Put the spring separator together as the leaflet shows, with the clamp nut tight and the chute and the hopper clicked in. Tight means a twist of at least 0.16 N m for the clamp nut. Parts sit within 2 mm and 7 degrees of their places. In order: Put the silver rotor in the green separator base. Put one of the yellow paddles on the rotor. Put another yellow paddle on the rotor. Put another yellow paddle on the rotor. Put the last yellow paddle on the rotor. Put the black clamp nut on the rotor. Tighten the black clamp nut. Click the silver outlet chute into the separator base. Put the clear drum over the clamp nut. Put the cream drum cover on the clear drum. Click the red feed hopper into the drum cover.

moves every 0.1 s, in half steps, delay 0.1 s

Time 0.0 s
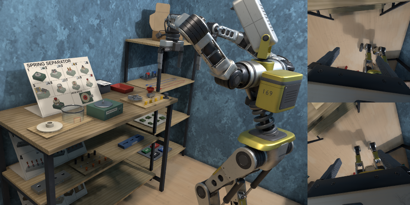C519 R577572606500600500582500558110e637533644 L523565562500600500582500558110e535514491

hold
B500500502
B501500508
B501500516
B502500524
L499500498 B502500532
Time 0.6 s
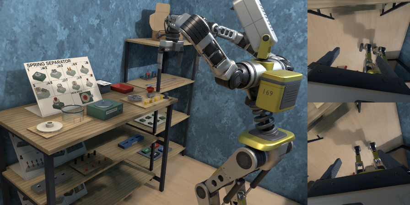C519 R576572605500600500580500560110e634533644 L523565560500600500580500560110e537514489

B503500540
R499500498 B503500547
B504500553
B504500559
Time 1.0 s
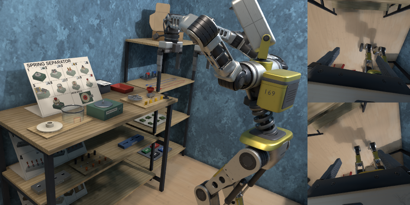C519 R567572597500600500571500570110e617533644 L521565545500600500571500570110e546515475

L499500498 B504501565
L501500497 B505501570
R499500498 B505500574
B505500577
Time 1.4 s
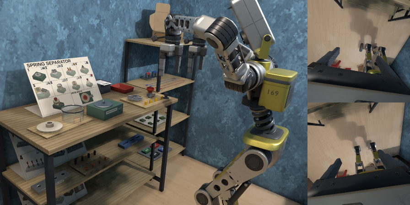C519 R558572585500600500558500581110e601533641 L521565526500600500558500581110e556515463

B505500579
B506501581
B506501582
B506500583
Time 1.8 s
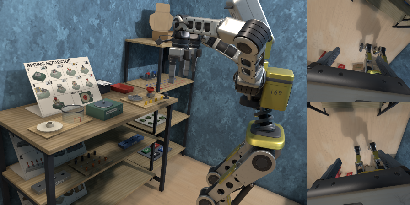C519 R548572564500600500534500594110e572533628 L529565498500600500534500594110e582515445

B505500582
B505500581
B506501578
B506500575
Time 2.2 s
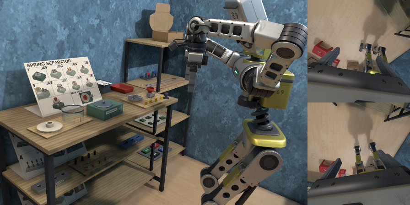C519 R544572544500600500510500600110e552533611 L542565474500600500510500600110e607515436

B505500571
B504500567
B504501562
B504501557
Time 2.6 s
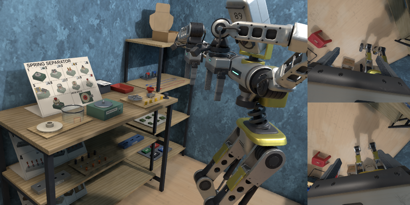C519 R545572528500600500491500600110e541533598 L556565459500600500491500600110e623515434

B504500550
L498500501 B503500543
B502500536
B502500528
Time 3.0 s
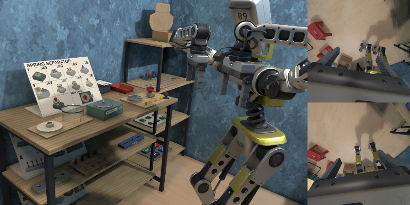C519 R547572515500600500475500597110e533533584 L569565449500600500475500597110e639515435

B502500520
R499500503 B501500512
L498500501
B507500501
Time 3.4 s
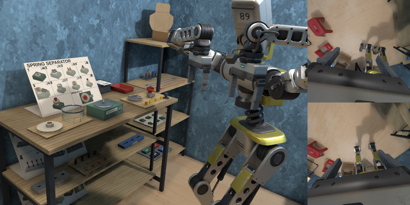C519 R549572510500600500469500595110e530533578 L575565445500600500469500595110e646515436

B519500500
B532500500
B543500499
B551500499
